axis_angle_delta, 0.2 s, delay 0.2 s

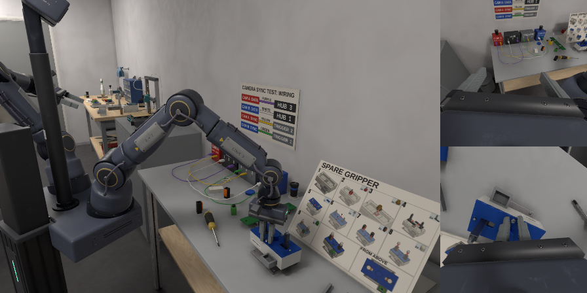R 258 -673 951, 0 0 -100, -13 99 0, 15. L 250 340 1284, 69 -58 -43, -66 -75 -5, 110. Base. Camera -452 -1004 1497, 77 56 -30, 59 -81 0

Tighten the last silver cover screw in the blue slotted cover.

right position: 0.0 0.0 0.0; rotation: 0.12 0.04 -0.99 0.4; gripper: 0.0
left position: 0.0 0.0 0.0
base: 0.0 0.0 0.0
